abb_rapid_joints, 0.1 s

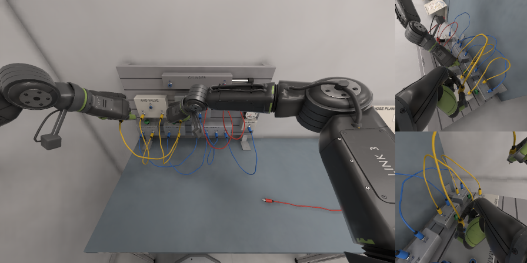R joints 107 11 -107 83 80 -39 -25, 595 77 1096, 68 -12 -72, -1 98 -17, 3, tips 18 33 106, 19 58 108, 6 45 64, -10 43 56, -22 42 51. L joints 118 71 -97 120 90 -57 -44, 489 262 1183, 67 27 -70, -20 96 17, 3, tips 18 -34 106, 19 -58 108, 7 -45 63, -10 -43 56, -22 -42 51. Torso joints 465. Base. Head 0 40. Camera 109 2 1443, 76 0 -65, 0 -100 0
T_ROB_R: MoveAbsJ [107.4,11.4,-106.6,83.0,79.6,-38.8,-25.5], vmax, fine, tool0;
T_ROB_R: g_MoveTo 3.1;
T_ROB_R: Set_thumb [18.1,33.5,106.4];
T_ROB_R: Set_index [18.8,57.8,107.8];
T_ROB_R: Set_middle [6.1,45.2,63.6];
T_ROB_R: Set_ring [-9.8,42.9,56.3];
T_ROB_R: Set_little [-21.5,41.6,51.5];
T_ROB_L: MoveAbsJ [118.0,71.3,-96.6,119.5,89.6,-57.3,-44.2], vmax, fine, tool0;
T_ROB_L: g_MoveTo 2.8;
T_ROB_L: Set_thumb [17.8,-33.6,106.0];
T_ROB_L: Set_index [18.6,-57.7,107.8];
T_ROB_L: Set_middle [6.5,-45.1,62.9];
T_ROB_L: Set_ring [-10.1,-43.2,56.2];
T_ROB_L: Set_little [-22.3,-42.0,51.0];
Set_torso [465.2];
Set_base [0.0,0.0,0.0];
Set_head [0.0,40.1];

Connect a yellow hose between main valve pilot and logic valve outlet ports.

T_ROB_R: MoveAbsJ [107.5,11.7,-106.6,83.1,79.8,-38.8,-25.7], vmax, fine, tool0;
T_ROB_R: g_MoveTo 0.0;
T_ROB_R: Set_thumb [18.1,36.5,105.3];
T_ROB_R: Set_index [19.5,53.8,105.8];
T_ROB_R: Set_middle [6.1,45.2,63.7];
T_ROB_R: Set_ring [-9.9,42.6,56.4];
T_ROB_R: Set_little [-21.8,41.6,51.8];
T_ROB_L: MoveAbsJ [118.1,71.3,-96.5,119.7,89.6,-57.5,-44.0], vmax, fine, tool0;
T_ROB_L: g_MoveTo 0.0;
T_ROB_L: Set_thumb [17.6,-35.5,104.3];
T_ROB_L: Set_index [19.5,-52.7,104.9];
T_ROB_L: Set_middle [6.5,-45.1,63.9];
T_ROB_L: Set_ring [-10.2,-43.3,56.1];
T_ROB_L: Set_little [-22.0,-42.1,51.0];
Set_base [0.0,-0.1,0.0];
